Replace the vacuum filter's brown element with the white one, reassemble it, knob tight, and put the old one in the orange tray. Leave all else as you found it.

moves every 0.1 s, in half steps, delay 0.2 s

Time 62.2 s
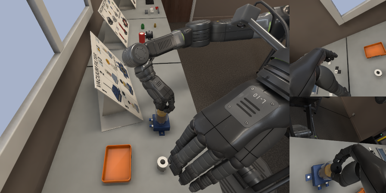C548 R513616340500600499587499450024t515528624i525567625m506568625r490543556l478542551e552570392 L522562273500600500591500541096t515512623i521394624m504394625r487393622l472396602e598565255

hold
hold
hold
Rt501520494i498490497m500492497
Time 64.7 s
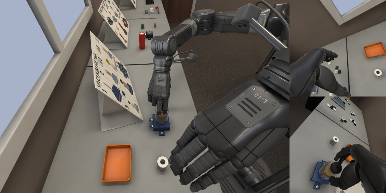C548 R514616340500600501459501409044t515517624i524576626m506576625r490540566l479539560e566571425 L522562273500600500591500541096t515512623i521394624m504394625r487393622l472396602e598565255

R503498497498588499500
R503498497498592499500
R503498497500596500500
R501498496502596501500
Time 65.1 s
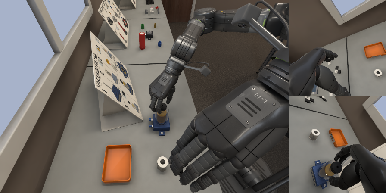C548 R514616340500600500417500444044t515517624i524576626m506576625r490540566l479539560e566573425 L522562273500600500591500541096t515512623i521394624m504394625r487393622l472396602e598565255

R501498496502596501500
R501498496502598501500e463514423
R502498499502590501500
R502496499502558501500
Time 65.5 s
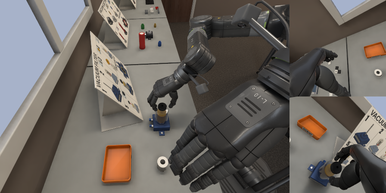C548 R514616339500600499402500519044t515517624i524576626m506576625r490540566l479539560e560577413 L522562273500600500591500541096t515512623i521394624m504394625r487393622l472396602e598564255

R504498499
hold
Rt500503500i500496500m500497500
Rt500505500i500494500m500495500
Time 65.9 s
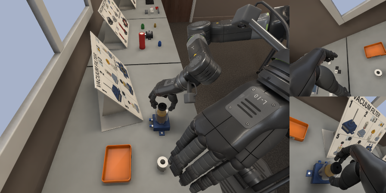C548 R514616339499600500407500536044t515517624i524576626m506576625r490540566l479539560e558578406 L522562273500600500591500541096t515512623i521394624m504394625r487393622l472396602e598564255

Rt500505500i500494500m500495500
Rt500504500i500494500m500495500
Rt500504500i500494500m500495500
Rt500504500i499499500m500495500
